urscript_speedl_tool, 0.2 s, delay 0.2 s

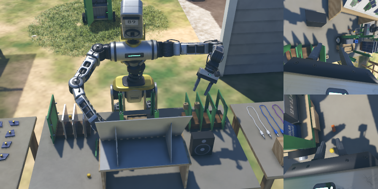R -118 1277 1204, 57 82 8, 12 1 -99, 34. L 323 1006 1352, -38 87 -32, -93 -35 14, 57. Base. Camera 1334, 0 61 80, 100 0 0

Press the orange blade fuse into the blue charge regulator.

speedl(in_tool([0.010, 0.010, 0.025, 0.00, 0.00, 0.00]), a=5) # right
rq_move(177) # right
speedl(in_tool([0.000, 0.000, 0.000, 0.00, 0.00, 0.00]), a=5) # left
rq_move(123) # left
set_base([0.000, 0.000, 0.00])
